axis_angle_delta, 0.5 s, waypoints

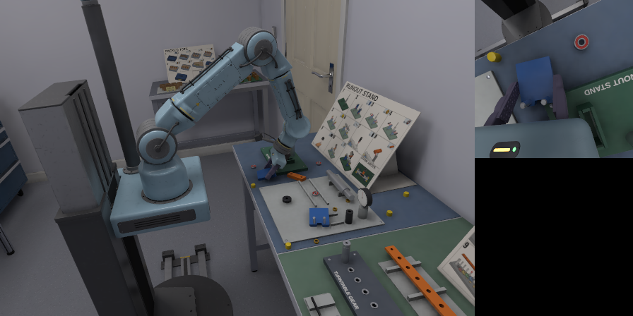R 431 109 21, -53 16 -83, 21 98 5, 55. Base. Camera 165 -891 611, 13 88 -46, 98 -19 -8

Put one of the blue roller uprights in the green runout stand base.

position: -0.1 2.5 2.7; rotation: -0.83 -0.22 -0.51 18.6; gripper: 4.4
base: 0.0 0.0 0.0
